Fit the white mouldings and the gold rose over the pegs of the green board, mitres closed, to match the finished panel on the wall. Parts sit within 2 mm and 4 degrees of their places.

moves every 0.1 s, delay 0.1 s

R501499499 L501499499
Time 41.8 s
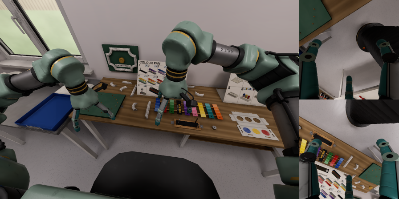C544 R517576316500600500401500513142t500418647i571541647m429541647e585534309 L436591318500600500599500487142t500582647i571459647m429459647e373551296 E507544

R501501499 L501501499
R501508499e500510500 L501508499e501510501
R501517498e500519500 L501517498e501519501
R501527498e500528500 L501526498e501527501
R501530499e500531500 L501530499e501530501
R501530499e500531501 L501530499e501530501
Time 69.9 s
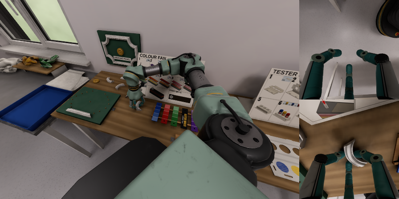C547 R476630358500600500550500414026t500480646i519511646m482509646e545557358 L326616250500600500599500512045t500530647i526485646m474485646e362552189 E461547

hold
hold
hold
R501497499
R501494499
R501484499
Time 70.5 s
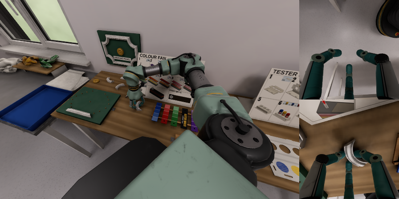C547 R476630358500600500550500414025t500481647i519511647m483509646e545557358 L326616250500600500599500512045t500530647i526485646m474485646e362552189 E461547

R500474500i494495497m504501498
R497464500
R493461499
R487470498
R484484497
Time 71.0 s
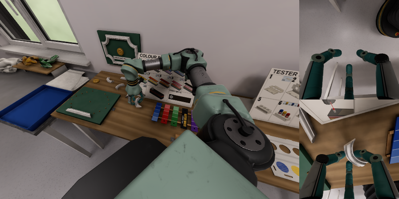C547 R474619358499600500550500414025t500481646i520511647m484510645e545551358 L326616250500600500599500512045t500530647i526485646m474485646e362552189 E461547

R488495498
hold
Ri493494497m503501500
hold
hold
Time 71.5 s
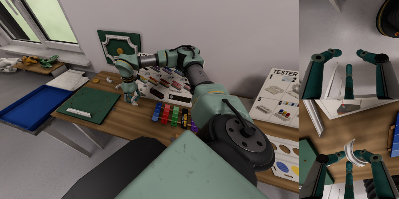C547 R470615358500600500550500414025t500481646i520511647m484510646e541549358 L326616250500600500599500512045t500530647i526485646m474485646e363552189 E461547

R492499497500505500500
R481499495500512500500
R464499491500521500500
R452499488500529500500
R444499485500534500500
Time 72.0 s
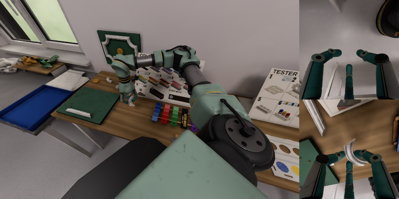C547 R464615357500600500539500408025t500481646i520511647m484510646e534550358 L326616250500600500599500512045t500530647i526485646m474485646e362552189 E461547

R441498484500536500500
R441498483501537500500
R440497483501537501500
R440498483501537501500
R441499484500536501500
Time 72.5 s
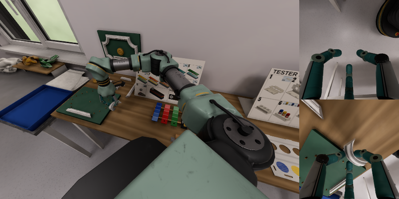C547 R438615350500600500486500401025t500481646i520511647m484510646e509553354 L326616250500600500599500512045t500530647i526485646m474485646e363552189 E461547

R449502486500532500500
R458504489500526501500
R474508493500517501500
R487511496500509501500i492495496m502500499
R496509499
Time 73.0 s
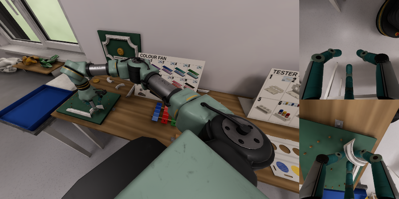C547 R417616344500600500444500417025t500481646i520511647m484510646e488556343 L326616250500600500599500512045t500530647i526485646m474485646e363551190 E461547

hold
hold
hold
R502501499
R502503500500501500500
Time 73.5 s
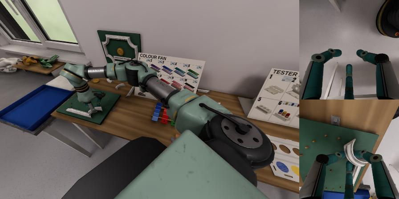C547 R415619344500600500442500418025t500481646i519511647m483510646e486557342 L326616250500600500599500512045t500530647i526485646m474485646e363551189 E461547

R502506501
R502507501
R502508500
R501507500
R501506499
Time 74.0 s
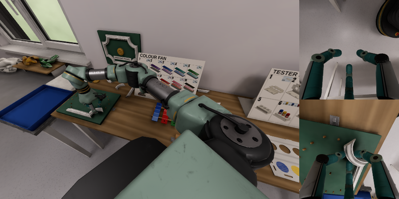C547 R415622345500600500441500419025t500481646i519511647m483510646e486559342 L326616250500600500599500512045t500530647i526485646m474485646e363551189 E461547

R500504498
R501504498
R501505498
R501506499
R501506499
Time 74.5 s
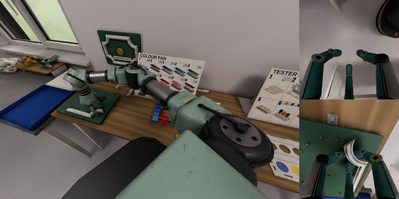C547 R415625344500600500442500419025t500481646i520511647m483510646e486561341 L326616250500600500599500512045t500530647i526485646m474485646e363551189 E461547

R501504499
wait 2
R501504500t500503499i494496498
Rt500501500i498499500m501500500
Rt500499500i501500500m499500500
Rt500498500i502501500m498501500
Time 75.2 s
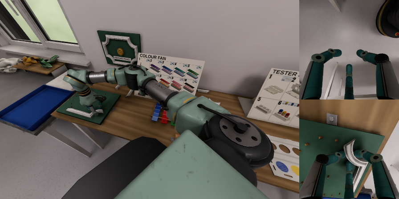C547 R414626344500600500441500419025t500481646i520511646m483510646e485562341 L326616251500600500599500512045t500530647i526485646m474485646e362552190 E461547

Rt500496500i503502500m497502500
Rt500495500i504503500m496503500
R502503499t500489501i507505501m492505501
Rt500488501i508506501m491506501
Rt500489502i508506502m491506502
Rt500492502i507505502m492505502
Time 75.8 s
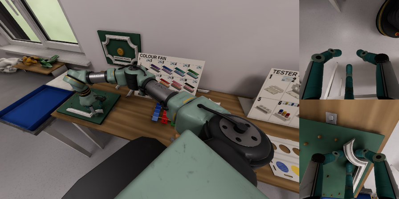C547 R414626344500600500442500419037t500474645i524513645m478513645e485562341 L326616251500600500599500512045t500530647i526485646m474485646e363552190 E461547

Rt500496502i502502502m496502502
Rt500501500i498499500m502499500
Rt500504499i495497499m505497499
Rm506496499
Rm505497499
Rt500503499i497498499m503498499
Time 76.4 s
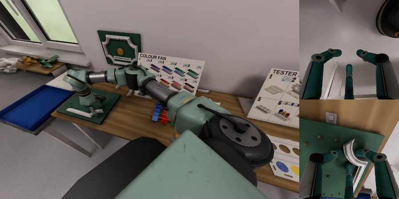C547 R414626344500600500441500419038t500472646i524514645m478513645e485562341 L326616251500600500599500512045t500530647i526485646m474485646e363552190 E461547

hold
Rt500502500i498499500
hold
hold
R502490498i500500501m499500501
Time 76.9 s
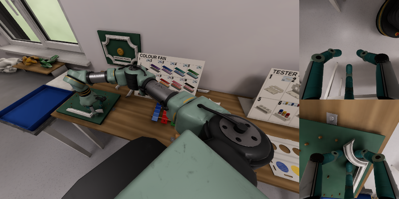C547 R414626344500600501441500419033t500473645i521512645m480511645e485562341 L326616250500600500599500512045t500530647i526485646m474485646e363552190 E461547

R505478498t500501501i501501501m498501501
R518469501500502501500t500499501m498501501
R536470503500503501500t500497501i504502501m495503501
R554481503500505500500
R565490502500505500500m497502501
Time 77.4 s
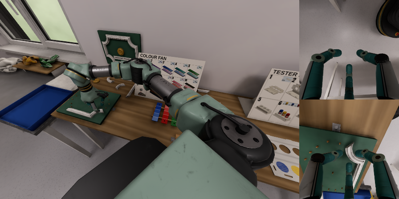C547 R422617345500600501440500420038t500472646i523514646m477513646e491557345 L326616250500600500599500512045t500530647i526485646m474485646e363551190 E461547

R569497502499506500500
R569499502499505500500t500499500
R567500503499506499500
R566499503500505499500
R567498503500506499500
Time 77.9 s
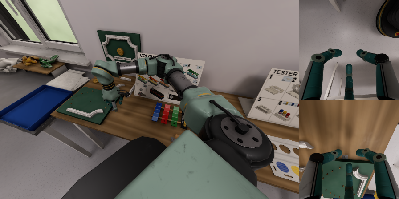C547 R450616345499600501433500426042t500471646i525514646m475515647e518557356 L326616250500600500599500512045t500530647i526485646m474485646e363551189 E461547

R568498502499505500500
R569498502499506500500
R568499503499506499500
R568499504500506499500
R568499504500505499500m499500500
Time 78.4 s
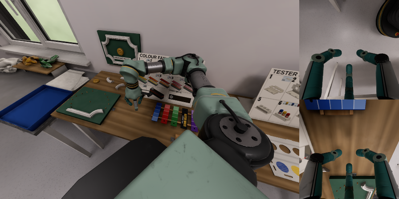C547 R480615347499600500427500432042t500471646i525514646m475515647e547558358 L326616250500600500599500512045t500530647i526485646m474485646e362552189 E461547

R569498504500505500500
R569498504500505500500
R568499505500506500500
R567500505499506499500
R565500503499506499500
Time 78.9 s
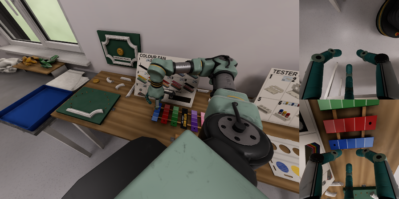C547 R509615349499600501421500438043t500471646i525514646m474515647e577556349 L326616250500600500599500512045t500530647i526485646m474485646e362552190 E461547

R564500502500505499500
R565500501500505500500
R567500501500505500500t500499500i501501500
R568499501500506500500
R568499501500506500500
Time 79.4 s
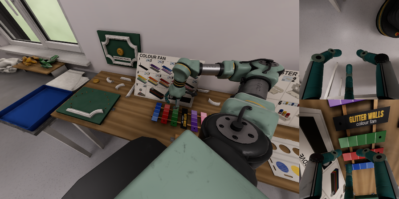C547 R538616350499600500417500445043t500470646i525515646m474515647e603552331 L326616250500600500599500512045t500530647i526485646m474485646e362552190 E461547

R567499503500506499500e535489451
R566499504500506499500e529490453
R566498504500506499500e525494455
R566496503500506500500e521491456
R566497502500505500500e517491460
